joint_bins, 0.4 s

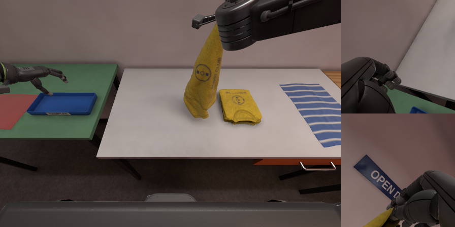R joints 147 29 -135 121 34 -81 118, 584 -165 1332, 77 -25 -58, 56 -18 81, 0, tips 13 39 105, 19 46 107, 3 43 105, -11 38 103, -24 39 92. L joints 88 84 -91 84 125 -50 -49, 523 457 1081, 16 -12 -98, -80 56 -20, 59, tips 13 -4 105, 18 -75 106, 3 -76 105, -10 -76 102, -24 -78 90. Torso joints 793. Base. Head 0 54. Camera 126 2 1453, 58 0 -81, 0 -100 0

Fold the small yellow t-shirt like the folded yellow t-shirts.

128 128 128 128 128 128 128 0 128 128 128 128 128 128 128 128 128 128 128 128 128 128 128 128 128 128 128 128 128 128 188 128 128 128 128 128 128 128 128 128 128 128 128 128 128 128 128 128 128 128 128 128
